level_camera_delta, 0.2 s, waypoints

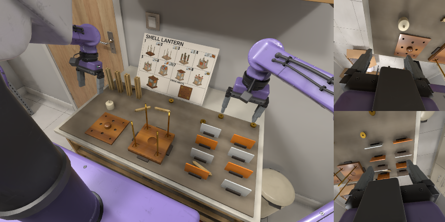R 264 409 404, 0 100 0, 92 0 -40, 94. L -321 466 597, -14 96 -25, 90 2 -44, 94. Base. Camera 626, 2 71 70, 100 -3 0

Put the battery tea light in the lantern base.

R500500499 L527542508511501495500 B500500500
